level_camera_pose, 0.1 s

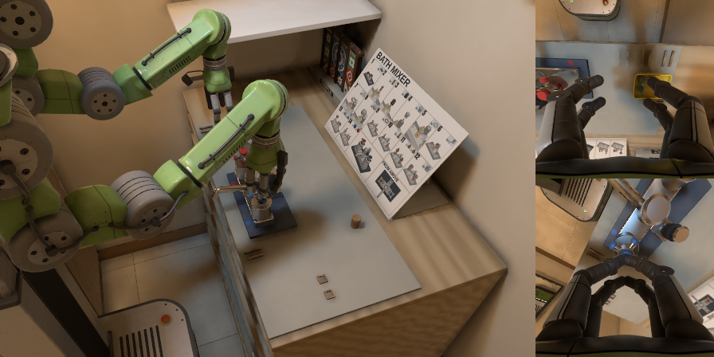R -5 738 680, 0 100 0, 57 0 82, 0, tips 19 -4 145, 18 4 146, -18 4 146, -18 -4 146. L -138 731 968, 0 100 0, -32 0 95, 59, tips 18 38 147, 18 -37 146, -18 -37 147, -18 38 146. Base. Camera 896, 0 72 69, 100 0 0
R499685420500600500557500582000t500500500i500500500m500500500r500500500 L466683492500600500468500595059t500500500i500500500m500500500r500500500 B500500500

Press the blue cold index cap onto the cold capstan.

R499688420500600500557500582000t500533475i500454458m500454457r500546457 L465683492500600500468500595060
